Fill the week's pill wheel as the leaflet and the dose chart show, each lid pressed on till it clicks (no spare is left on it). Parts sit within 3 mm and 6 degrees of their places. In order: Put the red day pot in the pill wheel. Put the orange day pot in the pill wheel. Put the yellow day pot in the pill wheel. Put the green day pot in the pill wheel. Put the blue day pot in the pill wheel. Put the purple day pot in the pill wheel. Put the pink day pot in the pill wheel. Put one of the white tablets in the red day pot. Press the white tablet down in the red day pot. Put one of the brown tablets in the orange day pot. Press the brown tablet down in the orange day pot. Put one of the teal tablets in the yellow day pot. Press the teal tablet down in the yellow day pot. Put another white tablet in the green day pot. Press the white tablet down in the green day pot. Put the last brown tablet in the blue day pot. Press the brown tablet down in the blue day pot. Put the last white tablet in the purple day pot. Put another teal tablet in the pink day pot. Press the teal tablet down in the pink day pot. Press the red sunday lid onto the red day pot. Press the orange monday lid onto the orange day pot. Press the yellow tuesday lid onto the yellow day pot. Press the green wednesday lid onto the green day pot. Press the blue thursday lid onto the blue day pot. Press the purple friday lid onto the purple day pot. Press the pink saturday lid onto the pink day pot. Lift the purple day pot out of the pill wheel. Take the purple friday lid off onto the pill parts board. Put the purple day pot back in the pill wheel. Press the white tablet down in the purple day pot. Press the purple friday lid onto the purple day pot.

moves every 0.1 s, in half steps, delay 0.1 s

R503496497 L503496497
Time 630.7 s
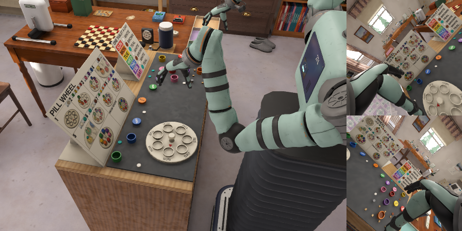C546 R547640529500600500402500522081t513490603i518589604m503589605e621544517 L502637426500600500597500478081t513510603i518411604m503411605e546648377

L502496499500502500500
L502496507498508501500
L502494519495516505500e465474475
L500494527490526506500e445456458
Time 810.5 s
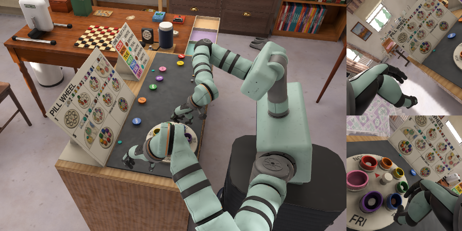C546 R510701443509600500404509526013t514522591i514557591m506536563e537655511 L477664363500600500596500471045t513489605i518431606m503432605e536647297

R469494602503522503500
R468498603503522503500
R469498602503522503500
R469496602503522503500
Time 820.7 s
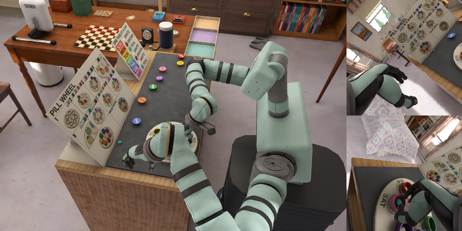C546 R509705414509600504404510474009t514524590i515553592m506536559e527667493 L477664363500600500596500471045t513489605i518431606m503432605e536647297

Rm500500502
Rm500500503
hold
hold
R502490500500498502500t499495500i499505499
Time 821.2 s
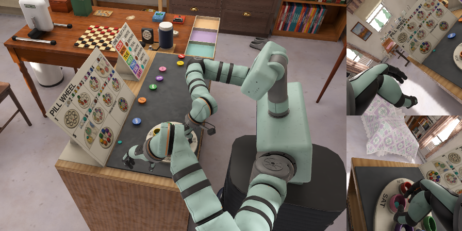C546 R509705414509600504404510474012t514522590i514557592m506536562e527667493 L477664363500600500596500471045t513489605i518431606m503432605e536647297

R500482500t499489501i499511499
R500476500499496504500t499487503i499516503
R499476498497492505500t499484509i499518510
R495476495496490507500t499485512i499513513
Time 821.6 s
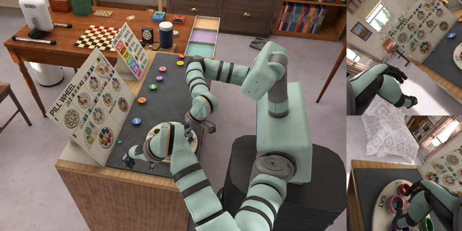C546 R509702414507600504404508472026t513513591i513566592m506536562e527666493 L477664363500600500596500471045t513489605i518431606m503432605e536647297

R493480494496488509500t501488511i500507510
R493484494494486509500t500493506i500503504
R493490494494486509500i501502501
R494494492493486511500i500502500
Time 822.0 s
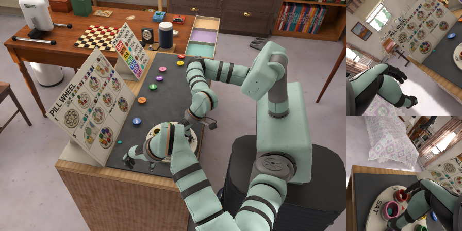C546 R507699413501600501407502463049t513497604i512580605m506536562e527668494 L477664363500600500596500471045t513489605i518431606m503432605e536647297

R494498492495484511500i500501500
R491496494495484511500t500499500e503544505
R491496494493486511500
R493498494493486511500
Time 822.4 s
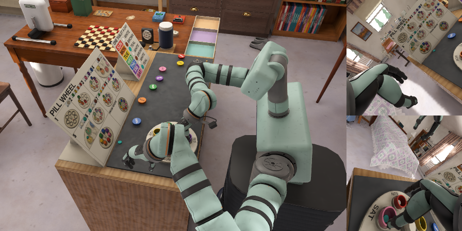C546 R504698410493600496413492452050t513497605i513582605m506536562e528677495 L477664363500600500596500471045t513489605i518431606m503432605e536647297

R495500495496488509500
R497502497496490507500
R499502498497492505500
R500502498497494503500
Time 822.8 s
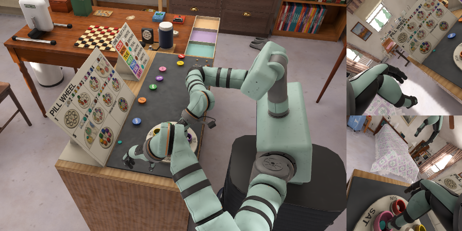C546 R502699409487599492418485445051t513496605i513582605m506536562e529682496 L477664363500600500596500471045t513489605i518431606m503432605e536647297

R500502498
hold
R502500500500500502500
R503510503
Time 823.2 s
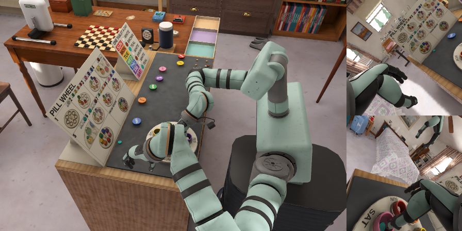C546 R502700408486599490419483443051t513496605i513582605m506536562e529683496 L477664363500600500596500471045t513489605i518431606m503432605e536647297

R503520503
R502522500
R502516500
R500506500
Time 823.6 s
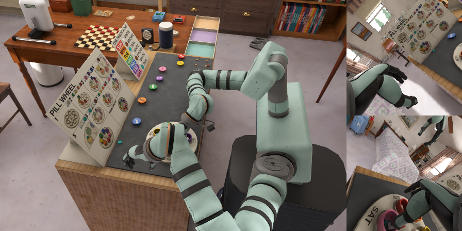C546 R502704408486598490420483443051t513496605i513582605m506536562e530687497 L477664363500600500596500471045t513489605i518431606m503432605e536647297

R499500498
R495500495
R493498494t500502500
R495490497
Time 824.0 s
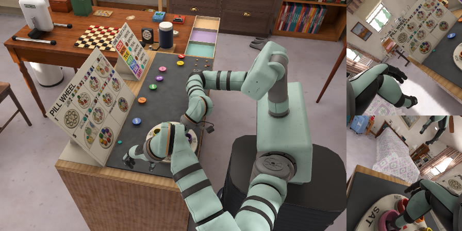C546 R501705408486599490420483443052t513494604i513582605m506536562e530687496 L477664363500600500596500471045t513489605i518431606m503432605e536647297

R500480500t500503500
R504472501t500501500
R504472501
Rt500499500
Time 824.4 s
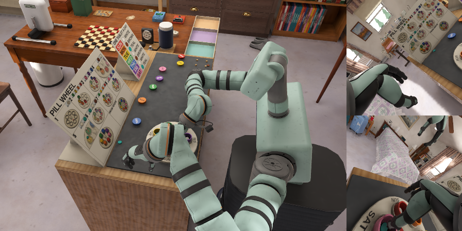C546 R500702407486599490420483443049t513497604i513582605m506536562e529685495 L476664363500600500596500471045t513489605i518431606m503432605e536647297

R501494502
hold
hold
R502484507500500498500
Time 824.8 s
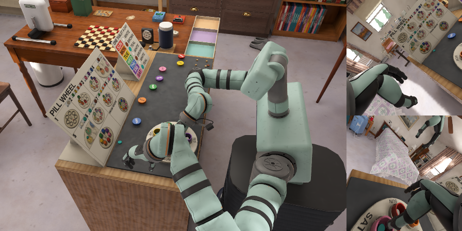C546 R500700407486598490420483443050t513496604i513582605m506536562e529684495 L477664363500600500596500471045t513489605i518431606m503432605e536647297

R503470513503500495500
R504466524506500493500
R504470532507500489500
R504480536507500487500
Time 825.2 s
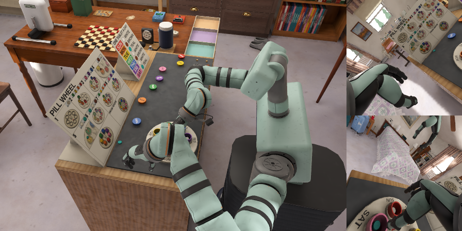C546 R500695410489599492419487443050t513496604i513582605m506536562e529679497 L477664363500600500596500471045t513489605i518431606m503432605e536647297

R502490535509500488500
R503496532509500490500
R504500526506500493500
R502502515503500495500
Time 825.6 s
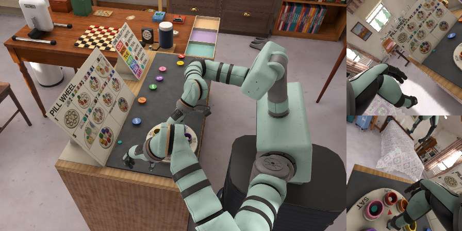C546 R501693417498600498418497442050t513496604i513582605m506536562e530673501 L477664363500600500596500471045t513489605i518431606m503432605e536647297

R502502509
hold
hold
hold
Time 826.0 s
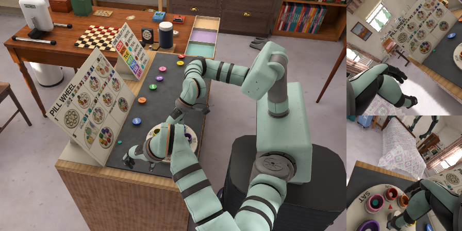C546 R501694420500600500418500442050t513496604i513582605m506536562e531673503 L477664363500600500596500471045t513489605i518431606m503432605e536647297

Rm499500501
R502496500t500498500i501502500m499501510
Rt500496500i503505500m498508527
Rt500494499i505506499m498532540
Rt500495499i504505499m499551533
Rm500540518
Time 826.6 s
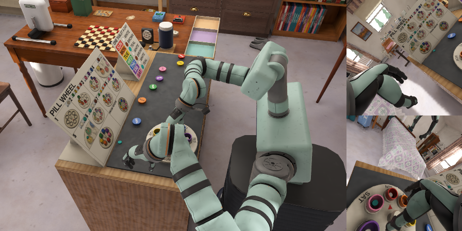C546 R501694420500600500418500442060t513492604i515586605m504543588e531673503 L477664363500600500596500471045t513489605i518431606m503432605e536647297

Rm501525502
Rm500511499
Rm500507499
R503494505t500505501i500492501m500494500
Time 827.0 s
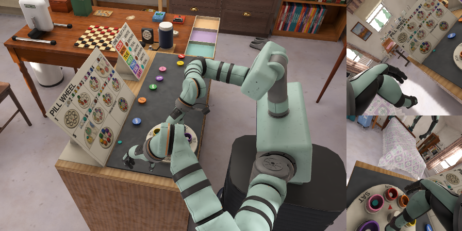C546 R501694420500600500418500442081t513490603i517589604m504585605e531673503 L477664363500600500596500471045t513489605i518431606m503432605e536647297

R503490513500504500500t500511501i500486501m500488500
R506486526500506500500t500513501i500486501m500488500e508500516
R506484543500510500500t500513500i500488500m500488500
R508484562500516500500t500511500i500495500m500495500
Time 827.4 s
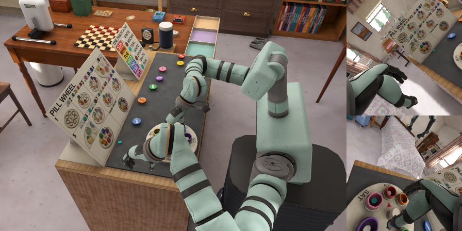C546 R501693422500600500417500444066t513499605i517577605m504578605e532672505 L477664363500600500596500471045t513489605i518431606m503432605e536647297

R507484580500520500500t500505500i500496500m500495500
R508486595500522500500i500499500m500499500
R510490603500524500500t500511499i500492499m500496499e558496572
R510494610502528500500t500502500i500498500m500498500e565498570
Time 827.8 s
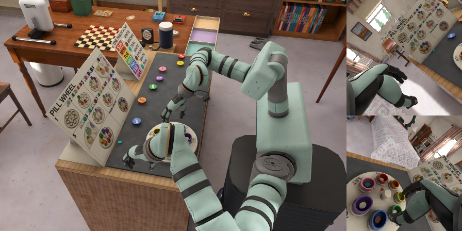C546 R502690439500600499410500456051t513508605i517571605m504571605e540669518 L477664363500600500596500471045t513489605i518431606m503432605e536647297

R510496612502528499500t500510499i500493499m500495499e572496567
R510498612500528498500t500497500i500502500m500499500e577496562
R510498610500528500500e581496555
R510498610502528500500e581492547
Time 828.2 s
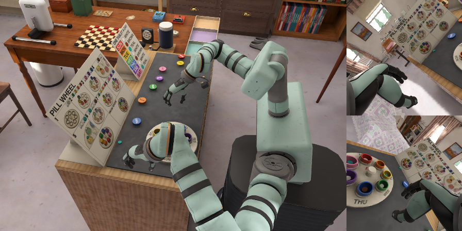C546 R504690463500600499403500476039t513515604i517565605m504567605e556668533 L477664363500600500596500471045t513489605i518431606m503432605e536647297

R510496612502528499500e583488541
R510498610500526498500
R510496610500526500500
R510496610502528500500
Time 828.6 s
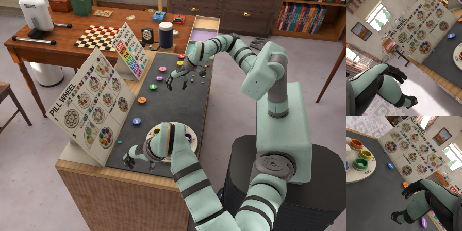C546 R505690487500600499400500496045t513511604i517568605m504568605e575666543 L477664363500600500596500471045t513489605i518431606m503432605e536647297

R510498610502528500500
R510498610502528500500
R510498610500528498500
R510498610500528498500
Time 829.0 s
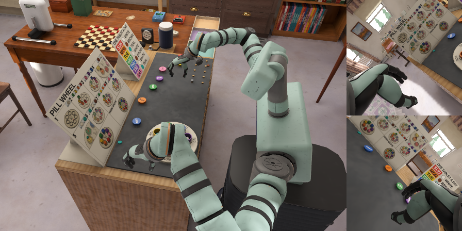C546 R507690511500600500402500517045t513510604i517568605m504568605e593659546 L477664363500600500596500471045t513489605i518431606m503432605e536647297

R511498608502526500500
R511498608502526500500
R511496608502528500500
R511498608502528500500
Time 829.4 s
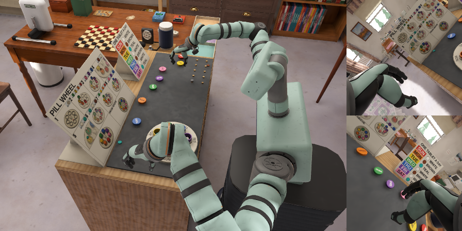C546 R508690535500600499407500537045t513510604i517568605m504568605e602652545 L477664363500600500596500471045t513489605i518431606m503432605e536647297

R511500608502528500500
R509504605500528500500
R510516603500526500500
R510532593502524500500
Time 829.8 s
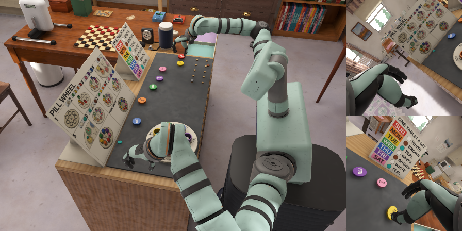C546 R510690560500600499417500556045t513510604i517568605m504568605e604652544 L477664363500600500596500471045t513489605i518431606m503432605e536647297

R508546578502520499500
R506552559502516499500
R504550542502512500500
R504538526502508500500
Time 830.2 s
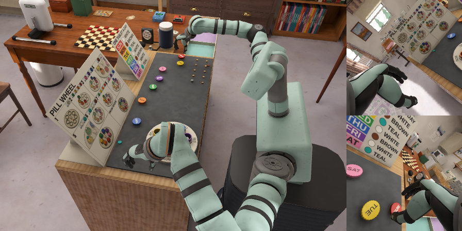C546 R511699578500600499427501568046t513510604i517568605m504568605e601657546 L477664363500600500596500471045t513489605i518431606m503432605e536647297

R501522511
R502510500
hold
hold
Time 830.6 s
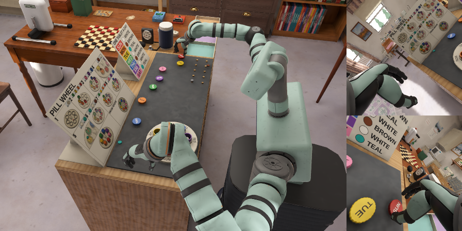C546 R511705582500600500429500570046t513510604i517568605m504568605e600659546 L477664363500600500596500471045t513489605i518431606m503432605e536647297

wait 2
R501498496
R501498494
R501496494
hold
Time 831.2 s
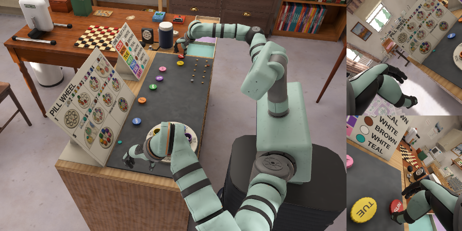C546 R511706581500600500429500570046t513510604i517568605m504568605e600659546 L477664363500600500596500471045t513489605i518431606m503432605e536647297

hold
hold
R506500501
R507504504
R505512503
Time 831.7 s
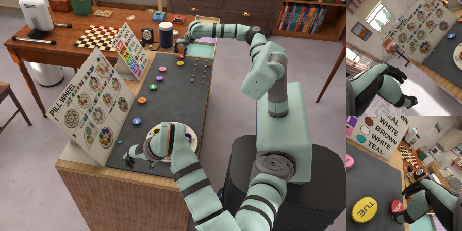C546 R511706581500600500429500570046t513510604i517568605m504568605e601659546 L477664363500600500596500471045t513489605i518431606m503432605e536647297

R504518501t500503500i500497500m500498500
R502518499t500506500i500495500m500496500
R502512499
R502504499i500495500m500496500
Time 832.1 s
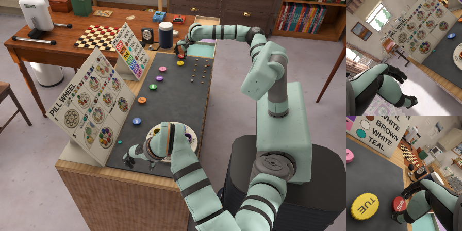C546 R512710582500600500429500570042t513512604i517566605m504567605e601660546 L477664363500600500596500471045t513489605i518431606m503432605e536647297

Rt500499500i501500500m500501500
R502498499t501515497i500491498m500496499
Rt502528492i500483496m500492498
Rt501520495i499487498m500494499
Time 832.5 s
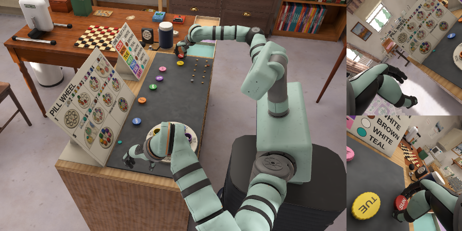C546 R512711582500600500429500570036t513516604i518563605m504564605e601660546 L477664363500600500596500471045t513489605i518431606m503432605e536647297

Rt502519495i499487498m500494499
R503488497t502521494i499485497m500493499
R501472494t502519495i500486497
R501456486500496500500t502517496i500487497m500494499
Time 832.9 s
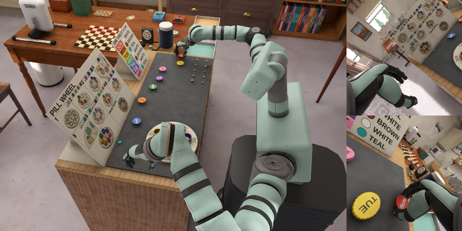C546 R512709582500600500429500570033t513518604i518563605m503564605e601659546 L477664363500600500596500471045t513489605i518431606m503432605e536647297

R499448471500492500500t501515497i499489498
R499450454500490500500t501513497i499492498m500496498
R497454437500486500500t501511498i499493499m500496499
R495464420500482500500t501510498m500497499
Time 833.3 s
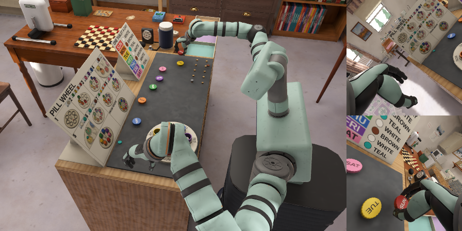C546 R511701576500600500426500567033t513518604i518562605m503563605e602656546 L477664363500600500596500471045t513489605i518431606m503432605e536647297

R493474403500478500500t501512497i500491498
R491484395498476501500t501514497i500490498m501496499
R491492393498474501500t502517496i500487497m501492499
R491494393498474500500t502519495i499486497
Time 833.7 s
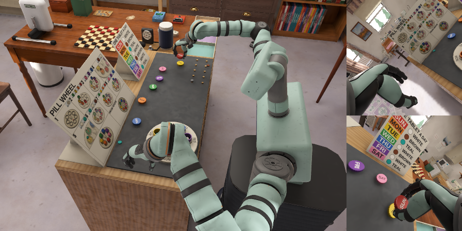C546 R510695556500600501416500554033t513517604i518562605m503564605e604652544 L477664363500600500596500471045t513489605i518431606m503432605e536647297

R492496391498474500500
R492498391498474500500t501518496i499488497m500493498
R492498391498474500500t501517496i499489498m500494498
R490498390498474500500t501515497i500490498
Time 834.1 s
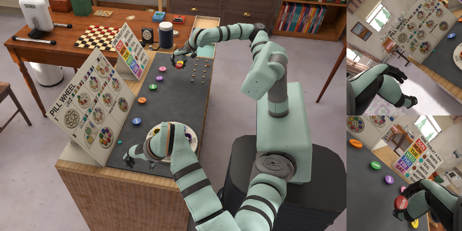C546 R508695532500600501407500537033t513517604i518562605m504563605e601655545 L477664363500600500596500471045t513489605i518431606m503432605e536647297

R490496390498474501500t501514497i500491498m500495498
R490496390498474501500t501513498m500496499
R492496391500474500500t501512498i499492499
R492496391500474500500
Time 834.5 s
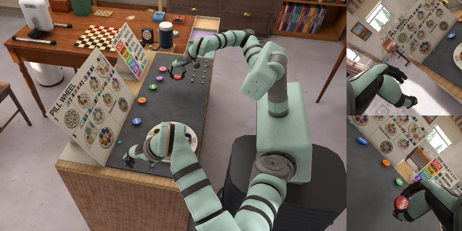C546 R505695508500600500402500519033t513517604i518561605m503563605e589664546 L477664363500600500596500471045t513489605i518431606m503432605e536647297

R492498391498476500500
R491498393498476500500
R491496393500474500500t501512498i500493498
R493496393500474500500t501511498
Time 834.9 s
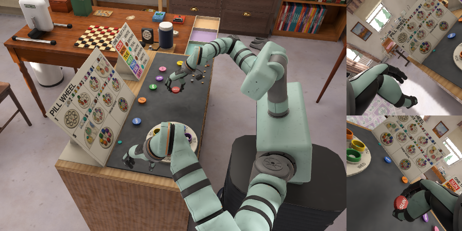C546 R503695485500600500400500500033t513517604i517562605m503563605e571670542 L477664363500600500596500471045t513489605i518431606m503432605e536647297

R494496391498474501500t501510498i500494499m500497499
R491496393498474501500t501511498i500493499m501496499
R491498393498474500500t501513498i500492499
R493498393498476500500t501514497i499491498m501495499
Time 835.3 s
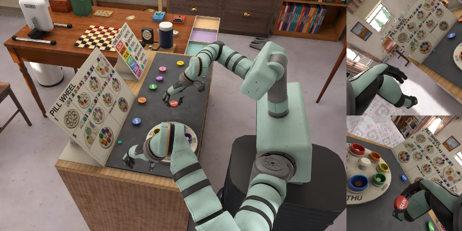C546 R501695461500600501402500480034t513517604i518562605m503563605e553672531 L477664363500600500596500471045t513489605i518431606m503432605e536647297

R493496393498476501500i499491498m500495499
R493496395500474502500e439518423
R493496395500474502500e444520418
R492500399498476501500t501513498i500492499e454518421
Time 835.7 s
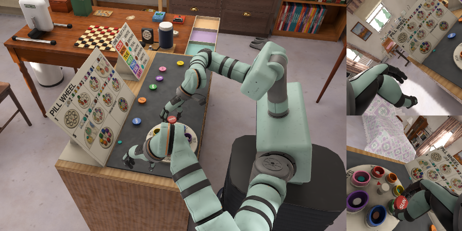C546 R499695437500600501408501462033t513517604i518562605m504563605e537673515 L477664363500600500596500471045t513489605i518431606m503432605e536647297

R492504407498478501500e462520427
R494506424498482501500t501512498e472522438
R496510441498486501500t501511498i499493499m500496499e483524451
R498512458498490501500t501509498i499494499
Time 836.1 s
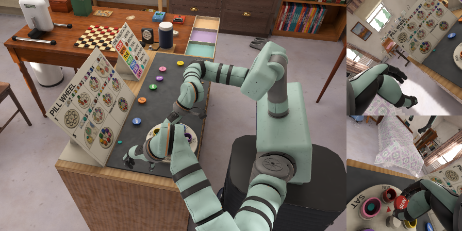C546 R498696416500600501415501447033t513517605i518562605m504563605e529675498 L477664363500600500596500471045t513489605i518431606m503432605e536647297

R500512475498494500500t501508498i499495499m500497499
R500508490t500507499i500496499
R500504498498498501500t500509499i500495499
R502500500t501513498i500492498m500496499
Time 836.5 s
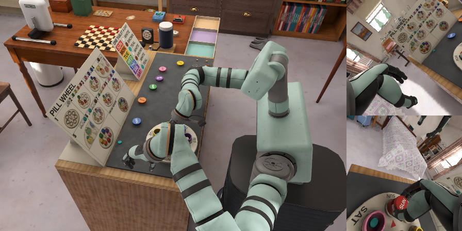C546 R497699410501600501418501443034t513516604i517562605m503563605e527678493 L477664363500600500596500471045t513489605i518431606m503432605e536647297

Rt501516497i500490498m500495499
hold
Rt501514497i500491498
Rt501513497i499492498
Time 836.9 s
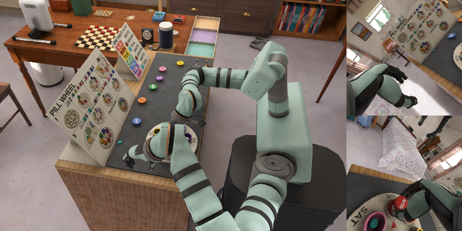C546 R497700409500600500419500442033t513517605i518561605m503563605e527679493 L477664363500600500596500471045t513489605i518431606m503432605e536647297

Rt501512498i499493499m501496499
Rt501511498
R503498505
hold
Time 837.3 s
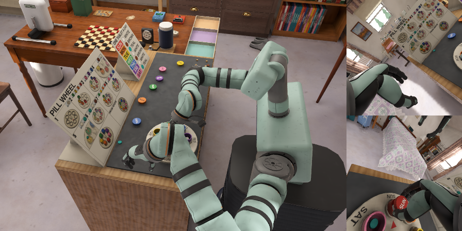C546 R497700410500600500418500442033t513517605i518562605m504563605e527679493 L477664363500600500596500471045t513489605i518431606m503432605e536647297

R503496503
Rt500510498i500493499
Ri500494499
R502498500m500497499
R502506500
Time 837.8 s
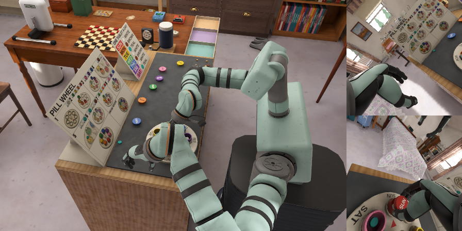C546 R497700410500600500418500442034t513516605i518562605m504563605e527679493 L477664363500600500596500471045t513489605i518431606m503432605e536647297

R502512500
R502512500t501511498i499493499m500496499
R504510501t501512498
R504508501i499492498
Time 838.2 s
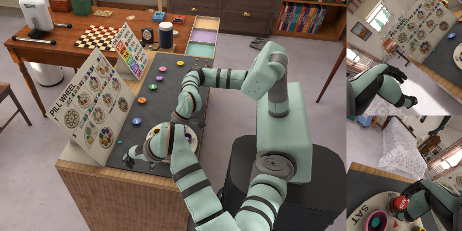C546 R497702410500600500418500442034t512517604i518562605m504563605e528681493 L477664363500600500596500471045t513489605i518431606m503432605e536647297

R502506500
Rt501511498
R503502503t501512498m500495499
Rt502513497i500491498
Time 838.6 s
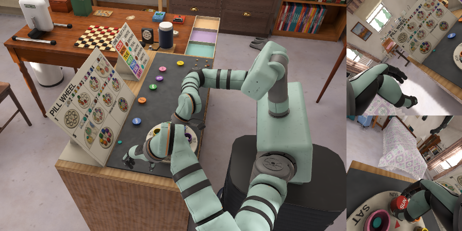C546 R497704410500600500419500442033t512517604i517562605m503563605e528682493 L477664363500600500596500471045t513489605i518431606m503432605e536647297

Rt502514497i500490498m500494499
Rt501511498i500492499m500495499
R503498503t500503500i499497500m500498500
Rt500499500i499501500m500501500
R502496500t500498500i499501500m500501500
R500494500t500498500i500502500m500502500
R500492500t500498500i500502500m500502500
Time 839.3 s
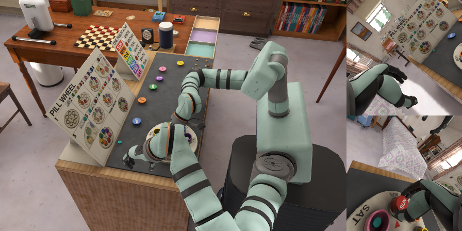C546 R497704410500600500419500442037t512515604i517564605m503565605e528682493 L477664363500600500596500471045t513489605i518431606m503432605e536647297

R500490502t500494500i500505500m500505500
R498484508500504500500m500503500
R496478517500506500500
R490476533500512500500
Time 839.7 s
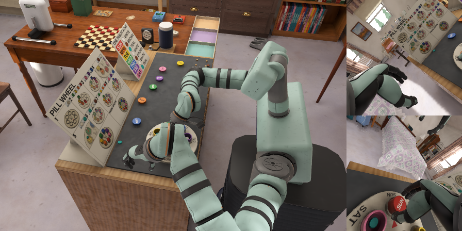C546 R496701411500600500417500444046t512510604i517568605m503569605e528680493 L477664363500600500596500471045t513489605i518431606m503432605e536647297

R482474547500518500500
R474476566500524500500
R468478581500528500500
R463482592500532500500e521494548
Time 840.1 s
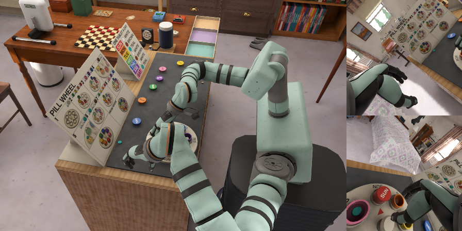C546 R491697422500600500410500457047t512509604i517569605m503569605e530676500 L477664363500600500596500471045t513489605i518431606m503432605e536647297

R459488599502536500500
R459494601502538500500
R459496601500538500500
R459496601500536502500
